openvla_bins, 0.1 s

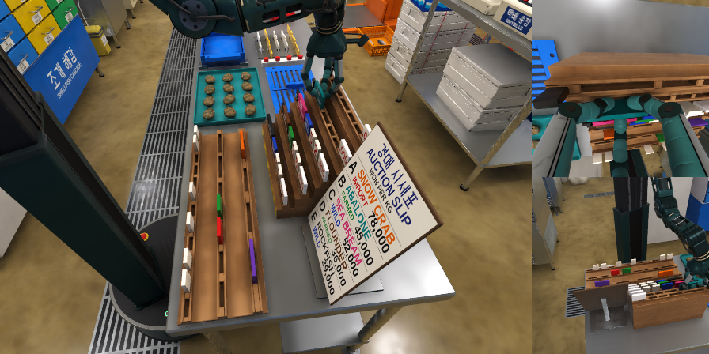R 149 -231 757, 1 79 62, -38 57 -73, 22, tips 0 -19 152, 18 10 152, -16 9 153. Base. Camera 1411, -3 -66 -75

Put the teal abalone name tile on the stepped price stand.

128 127 126 128 128 128 43 128 128 128 128 128 128 128 128 128 128 128 128
